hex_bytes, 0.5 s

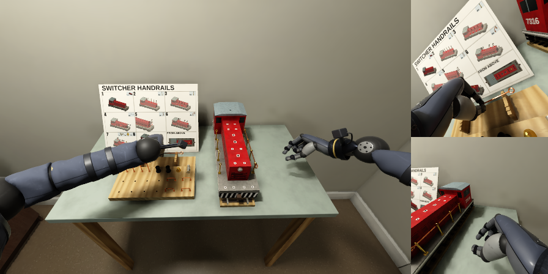R 300 461 437, -64 77 3, -2 -6 100, 4, tips 15 32 125, 16 60 125, 6 43 74, -10 40 66, -21 39 59. L -181 515 496, -4 97 23, 20 23 -95, 0, tips 16 -40 125, 17 -51 125, 6 -44 66, -10 -42 59, -21 -41 54. Base. Camera 1375, 0 65 76, 100 0 0

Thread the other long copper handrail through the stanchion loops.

800800800800800800F458008008008008008008008008008008008008008008008A284585480E7E87B0FFF800800800800800800800800800800800800800800800800800800
